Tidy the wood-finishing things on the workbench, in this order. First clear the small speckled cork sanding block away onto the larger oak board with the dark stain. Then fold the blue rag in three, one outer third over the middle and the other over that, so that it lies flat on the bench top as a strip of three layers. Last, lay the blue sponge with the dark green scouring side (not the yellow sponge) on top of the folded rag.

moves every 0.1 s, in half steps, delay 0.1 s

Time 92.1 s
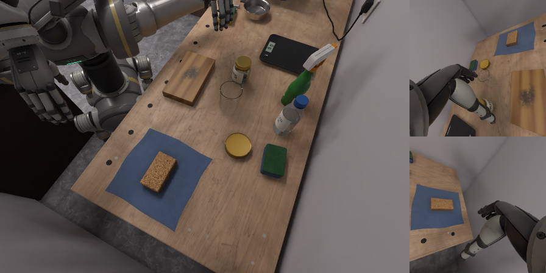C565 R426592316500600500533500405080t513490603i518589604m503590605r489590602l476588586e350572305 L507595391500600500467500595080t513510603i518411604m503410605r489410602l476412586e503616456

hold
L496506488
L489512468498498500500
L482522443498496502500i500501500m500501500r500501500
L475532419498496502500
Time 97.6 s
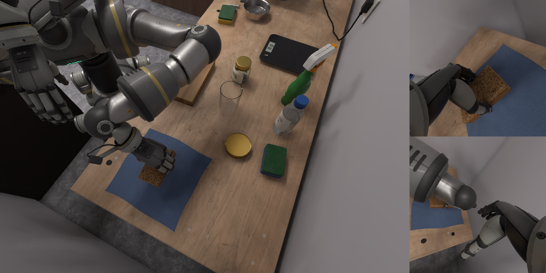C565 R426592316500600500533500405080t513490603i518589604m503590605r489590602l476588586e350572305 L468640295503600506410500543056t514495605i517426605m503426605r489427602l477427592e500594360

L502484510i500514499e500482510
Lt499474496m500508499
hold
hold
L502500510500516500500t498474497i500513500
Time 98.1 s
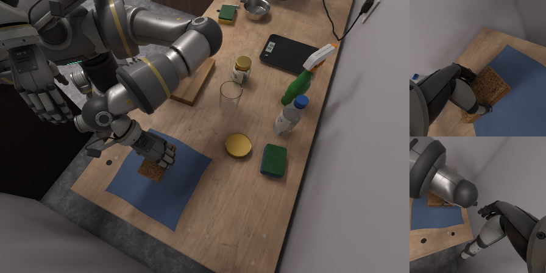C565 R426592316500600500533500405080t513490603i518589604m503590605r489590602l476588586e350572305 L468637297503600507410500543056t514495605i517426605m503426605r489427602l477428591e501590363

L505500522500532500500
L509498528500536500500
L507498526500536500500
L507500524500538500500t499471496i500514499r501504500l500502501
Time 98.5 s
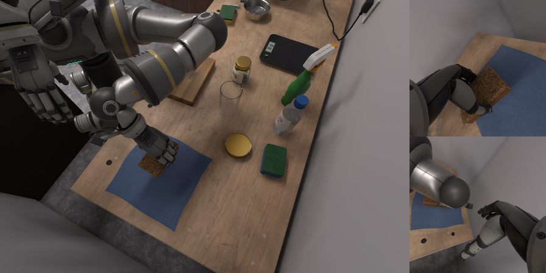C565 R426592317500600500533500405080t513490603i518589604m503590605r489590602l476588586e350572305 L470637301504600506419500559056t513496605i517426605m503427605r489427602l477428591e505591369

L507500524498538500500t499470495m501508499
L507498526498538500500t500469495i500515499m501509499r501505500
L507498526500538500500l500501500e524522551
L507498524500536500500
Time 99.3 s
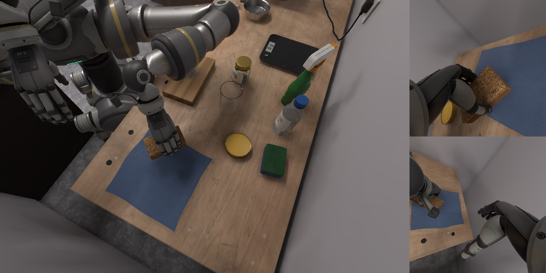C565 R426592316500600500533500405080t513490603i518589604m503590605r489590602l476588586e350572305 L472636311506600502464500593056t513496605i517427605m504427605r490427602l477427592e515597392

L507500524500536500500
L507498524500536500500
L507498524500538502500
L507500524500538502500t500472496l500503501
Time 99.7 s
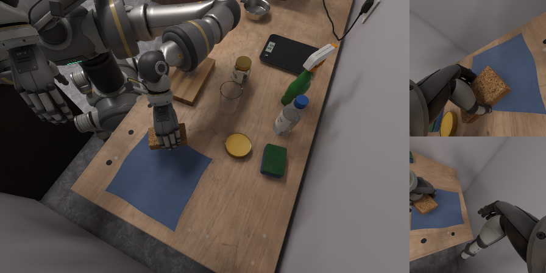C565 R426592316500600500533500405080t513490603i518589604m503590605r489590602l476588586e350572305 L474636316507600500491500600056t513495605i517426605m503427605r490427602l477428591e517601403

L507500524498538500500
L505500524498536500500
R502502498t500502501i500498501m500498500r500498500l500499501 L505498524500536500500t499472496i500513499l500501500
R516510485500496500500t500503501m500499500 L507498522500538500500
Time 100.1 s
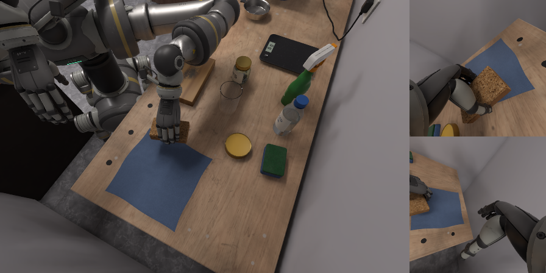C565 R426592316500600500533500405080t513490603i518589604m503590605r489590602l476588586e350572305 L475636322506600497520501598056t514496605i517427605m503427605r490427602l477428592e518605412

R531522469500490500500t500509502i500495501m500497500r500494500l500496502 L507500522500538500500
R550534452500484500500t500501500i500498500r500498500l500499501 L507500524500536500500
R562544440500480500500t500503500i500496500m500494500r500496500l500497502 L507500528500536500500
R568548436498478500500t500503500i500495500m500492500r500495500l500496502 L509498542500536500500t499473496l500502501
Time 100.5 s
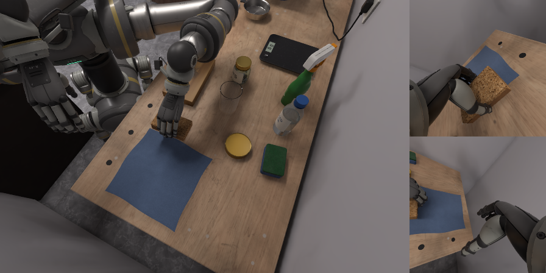C565 R433596310500600500539500408077t513496605i518584605m503587605r490585602l476585587e353576302 L476636327505600496546502589056t513496605i517426605m503427605r490427602l477427591e517608418

R568550434498478498500t500507500i500493500m500494500r500494500l501492503 L512498560500534500500
R568552436500478498500t500509500i500492500m500494500r500492500l501491503 L514498572500534498500
R568554436500478498500t500510500m500494500l500493502 L515498576500536498500l500501500
R568556436498478498500t500504500i500495500m500492500r500495500l500494501 L515500574500538500500
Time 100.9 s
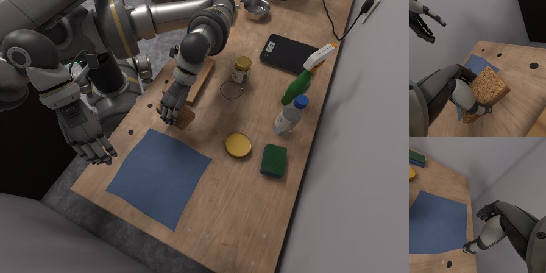C565 R447607296500600500554500416064t513501605i518577605m503579605r490579602l477577590e360586299 L479636339504600494568502574056t513496605i517426605m503427605r490427602l477428592e516613428

R566556436498478498500t500504500i500495500r500495500l500494501 L512498572500538500500e486522547
R564558438500478500500t500504500i500495500m500495500r500495500 L512498572502538498500e485518543
R564558438500480498500i500495500m500495500r500495500l500496500 L510498572502538498500e485518541
R566562438498480498500t500504500i500495500m500495500r500495500l500497500 L510500572500538500500e481520535
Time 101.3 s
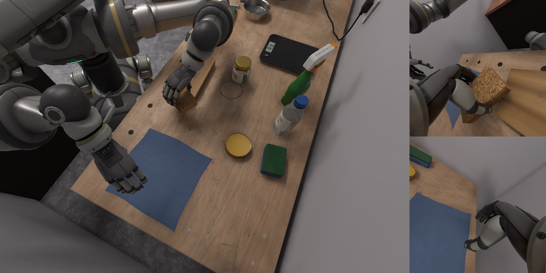C565 R462619282500600500567500426051t513508605i518571605m503571605r490572602l477570592e369595299 L482635355503600493586501551056t513496605i517426605m503427605r490427602l477427592e512619439

R564562438498480498500t500504500i500495500m500495500r500495500l500496500e559532516 L510500570500536500500e481518535
R560556444500480498500t500504500i500495500m500495500r500495500e563516526 L510502566500536498500
R554550448500482498500t500504500m500496500r500496500e567518534 L510506558502536498500
R539534463498488498500t500501500i500499500m500499500r500497500 L508520544502524500500
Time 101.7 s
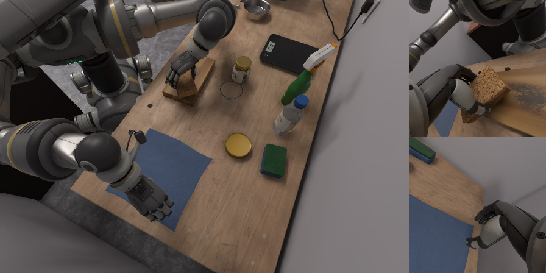C565 R476633269500600500578499437040t513512605i518565605m503565605r490566602l477566592e381602303 L484635370501600492597501526056t513496605i517426605m503427605r490427602l477427592e508623447

R523522479500494500500t500508499i500496500m500498500 L505536528502510500500
R510508492t500501500i500499500m500499500 L500538514500504500500
R504502498t500503500i500498500 L500530504t499480498i500509500m500506499r500503500
Rt500498500i500501500 L500518500t499493500i500503500m500502500r500501500
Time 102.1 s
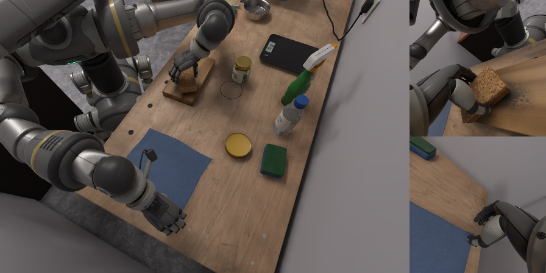C565 R481638263501600500581499442031t513518604i517561605m504563605r490563602l477565592e391605308 L485642377501600493599500514056t513496605i517426605m503427605r490427602l477427592e505626452

Rt500499500i500501500 Lt500501500i500499500m500499500r500499500l500499500
hold
Li500499500m500499500r500499500
Lt500500501i500499500m500499500r500499500l500499500
Lt500502500i500497500m500497500r500497500
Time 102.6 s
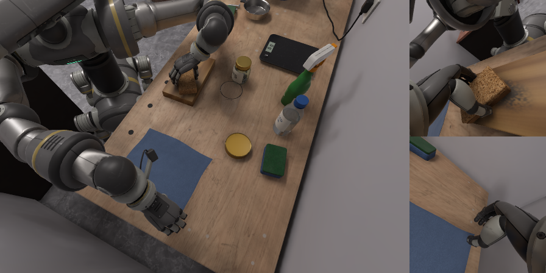C565 R482638263501600500581499442033t513516604i518562605m504562605r490563602l477565592e391605308 L485644377501600493599500514061t513498605i517425605m503425605r489425602l477426592e504627453

Lt500506500i500494500m500494500r500493500l500495499
Lt500507499i500493500m500492500r500491500l500492497
Ll500492497
Lt499502500
hold
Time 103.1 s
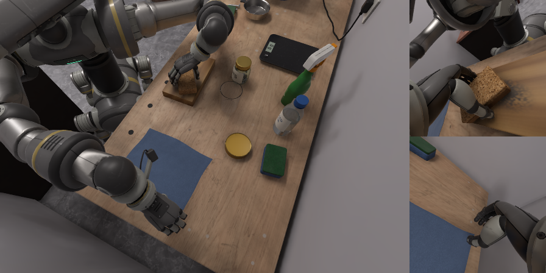C565 R482638263501600500581499442033t513516604i518562605m504562605r490563602l477565592e391605308 L485644377501600493599500514075t513505604i517417605m503417605r489417602l477419589e504627453

hold
hold
L500474498
L500450496t500499500m500501500r500501500
L502450488500494500500
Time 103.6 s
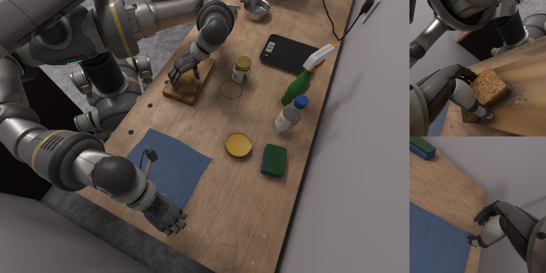C565 R482638263501600500581499442033t513516604i518562605m504562605r490563602l477565592e391605308 L485642377501600493599500514076t513505604i517417605m503416605r489416602l477417588e505626452

L503464482500486500500t500498500i500502500l500501501
L505478474500476500500t500497501i500503501m500501500r500502500
L505488470500468500500t500491501i500505501m500502500r500503500l500502501
L507494464500464500500t500498500i500502500m500503500r500502500
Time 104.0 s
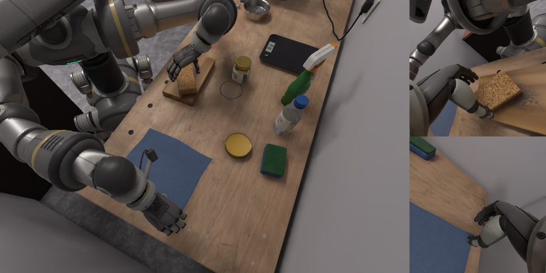C565 R482638263501600500581499442033t513516604i518562605m504562605r490563602l477565592e391605308 L485633373501600493597500524072t513503605i517418605m503417605r489417602l477418589e507624448

L507498462500462502500t500496500i500502500m500501500r500503500l500503501
L507502462500462502500t500504499i500498499m500501500r500501500l499500500
L509502462500464502500t500500499i500502499m500504500r500504500l500502501
L509500460502464500500t500498500i500501500m500501500r500503500l500502501
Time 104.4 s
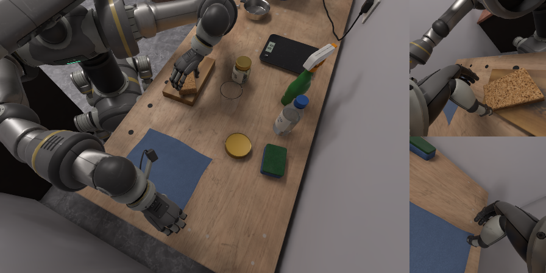C565 R482638263501600500581499442033t513516604i518562605m504562605r490563602l477565592e391605308 L487633365502600494587501550066t513499605i517421606m503419605r490420602l477420590e508623446

L507502460502464500500t500487501i500506501m500504500r500504500l500504502
L507502460500464500500t500498500i500503500m500502500r500501500l500499500
L507502460500464502500t500499500i500501500m500501500r500503500l500501501
L509502458500462502500t500492499i500505500m500503500l500503501
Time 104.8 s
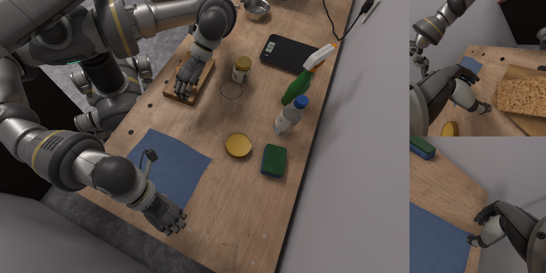C565 R482638263501600500581499442033t513516604i518562605m504562605r490563602l477565592e391605308 L489633356503600496570501572055t513493605i517425606m503423605r490424602l477422591e510621443

L508504456500462500500t500500499i500501500
L508504456500464500500t500500499m500501500r500502500l500503501
L508506454500464500500t500494500i500505500m500505500r500504500l500504500
L510508452500464500500t500499500i501500500m500501500r500501500l500501500
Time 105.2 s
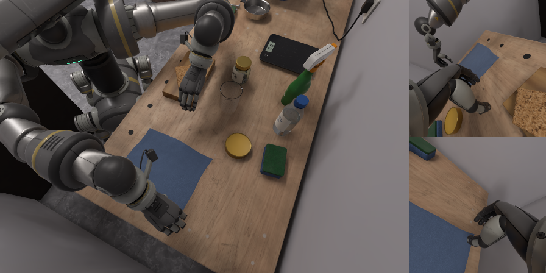C565 R482638263501600500581499442033t513516604i518562605m504562605r490563602l477565592e391605308 L491634347504600497547501588053t513492604i517427606m503426605r490426602l477425592e512618439

L510508450500464500500t500499500i500503500m500504500r500503500l500503500
L508508452500464502500t500498500m500501500
L508508456498464502500t500492500i500504500m500503500r500503500
L509508462498464500500t500500501i500501500
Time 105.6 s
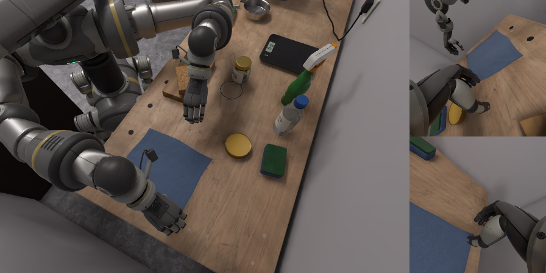C565 R482638263501600500581499442033t513516604i518562605m504562605r490563602l477565592e391605308 L493635336503600499521501598047t513489604i517430606m503429605r490430602l477429592e515615432

L507506466500462500500t500499500i500501500r500502500l500501500
L505506468500462500500t500504500i500501500m500503500
L505506468498464500500t500501500m500502500r500502500
L507508468498464502500t500501500i500502500m500502500r500501500l499501500e505490462
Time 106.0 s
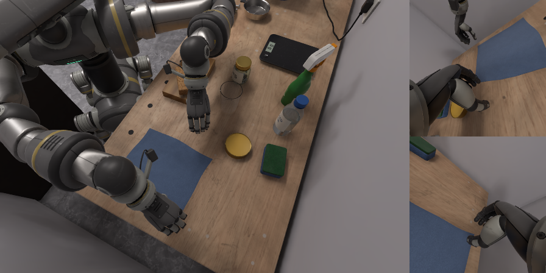C565 R482638263501600500581499442033t513516604i518562605m504562605r490563602l477565592e391605308 L494637328503600499493501600043t513487605i517432606m503431605r490432602l477430592e517611424

L507508468500462502500m500502500r500501500e505494458
L507508466500462500500t500496500i500502500m500501500l500501500
L507508466498464500500t501491498i500504499m500502499r500501500l500502500
L507508466498464500500t500498500i500501500m500501500r500501500
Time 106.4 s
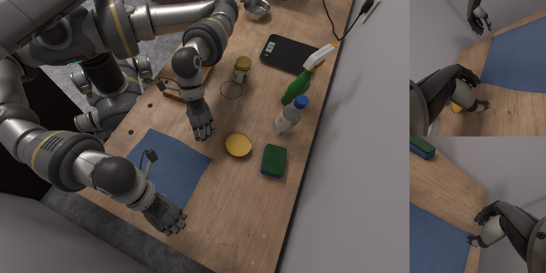C565 R482638263501600500581499442033t513516604i518562605m504562605r490563602l477565592e391605308 L496639321503600500466501594041t513487605i517434606m503434605r490433602l477431592e518609415

L507510464500464502500i500501500m500502500r500502500l500501500
L507510464500462502500l500501500
L507508464500462500500t500501500r500502500l500501500
L507510464500464500500
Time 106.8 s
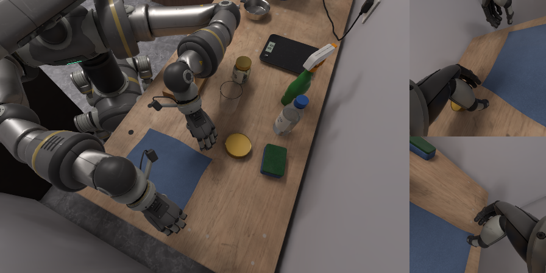C565 R482638263501600500581499442033t513516604i518562605m504562605r490563602l477565592e391605308 L497641313502600500441501581036t513485605i517436605m503435605r490435602l477433592e518606404

L507510462498464500500i500501500m500501500
L507512462498464500500r500501500l500501500
R500502500 L507510462500464500500t500499500i500502500m500501500e488498440
R500514500 L507508468500470500500i500501500m500501500l500502500
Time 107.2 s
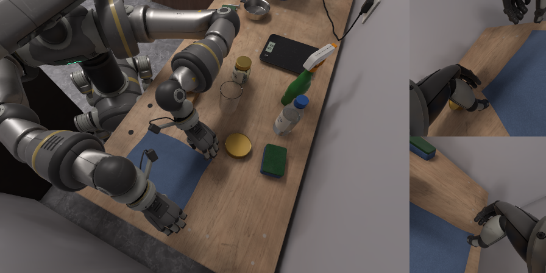C565 R482638263501600500581499442033t513516604i518562605m504562605r490563602l477565592e391605308 L499643305502600499421502562036t513485605i517436605m504436605r490436602l477434592e516603391

R500526500 L505508474500478500500l500501500
R500528500 L504504486498486500500
R500522500
R500514500 L500500500
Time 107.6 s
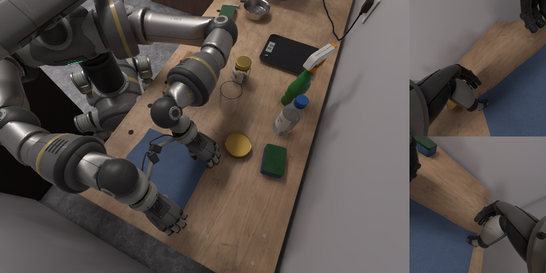C565 R482642263501600500581499442033t513516604i518562605m504562605r490563602l477565592e390607307 L500644299502600499411502547034t513484605i517437605m504437605r490436602l477435592e514603383

R500506500
hold
hold
R500516500498498498500 L500516500502498502500
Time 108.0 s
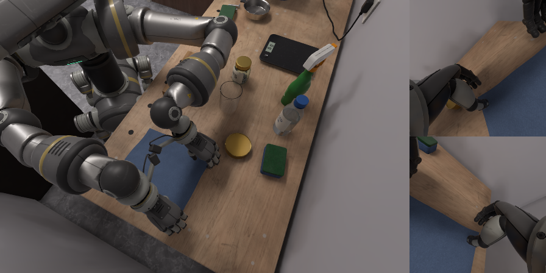C565 R482644263501600500581499442033t513516604i518562605m504562605r490563602l477565592e390608307 L500644299502600499411502546034t513484605i517437605m504437605r490436602l477435592e514603383

R500532500 L500532500
R498540498500498500500 L500538500
R500536500 L502534500
R500526500 L500526500
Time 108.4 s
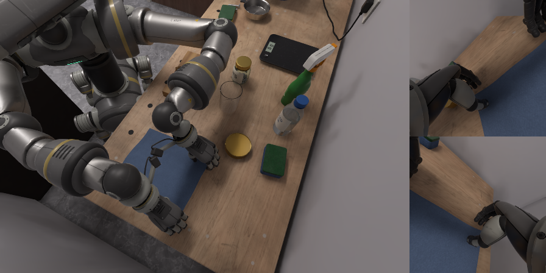C565 R482650263502600499582498443033t513516604i518562605m504562605r490563602l477565592e389611306 L500650299501600500411501546034t513484605i517437605m504437605r490436602l477435592e514605382

R500518500 L500518500
R500510500 L500510500
hold
hold
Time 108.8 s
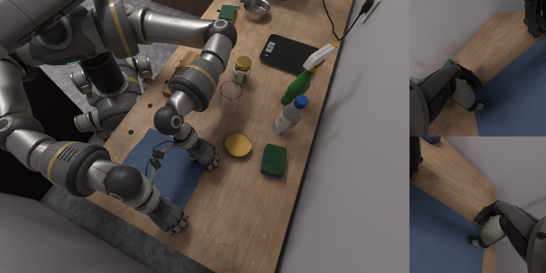C565 R481653263502600499582498443033t512517604i518562605m504562605r490563602l477565592e388613306 L500653299501600500411501545033t513483604i517437605m504437605r490436602l477435592e514606382

R500508500t500501500i500498500m500498500r500498500l500499500 L500508500t500499500i500502500m500501500r500502500l500501500
R498506500t501503500m500499500r500495500l500496500 L498506502500500498500t500497500r500505500l500505500
R498506500498500498500t501506499i500496499m500498499r500494500l500493500 L496506502t500493499i500504499m500502500r500506500l500506500
R498506500t501507499i500496499m500498499r500495500 L496506502t500499500i500503500m500502500r500502500l500501500
R496506500498500498500r500497500l500496500 L496506502500500498500t500501500i501500500m499500500r500503500l500502500
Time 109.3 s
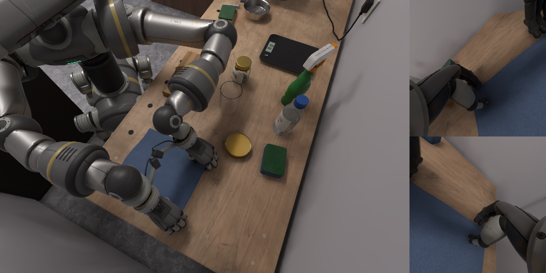C565 R481653264502600499582498443029t512519604i517560605m504561605r490559602l477561592e387613305 L499653300501600499411501545029t513481604i517440605m504438605r490441602l477439592e514606382

R496506502m500499500 L498504502t500497500i500502500m500501500r500503500l500503500
Ri500499500m500499500r500498500l500498500 L498504502500498498500t501495499i500503499m500502499l500504500
R498504502t500502500i500499500m500498500 L498504502500498498500i500504499r500502500
R496504502498500498500i500499500 L496504502500500498500t500496500m500502500r500502500l500502500
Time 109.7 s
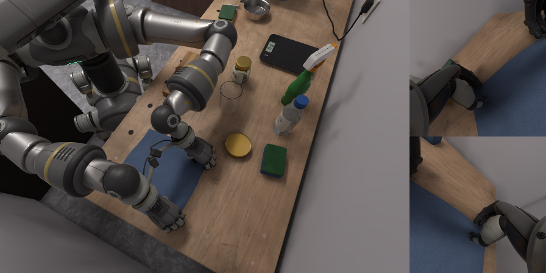C565 R480653264503600498582497443021t513525603i517557604m504559604r490556602l477557592e385613304 L498653300502600499411502545023t513477604i518442605m503440605r490444602l477442592e514606382

R496504502t500502500i500499500r500499500l500499500 L496504502500500498500
R496504502i500498500m500499500r500498500l500498500 L496504500500500498500t500498500i500501500
R498504502498500498500m500499500 L496504502500500498500t500498500i500502500m500502500r500502500l500502500
R496504502 L496504502
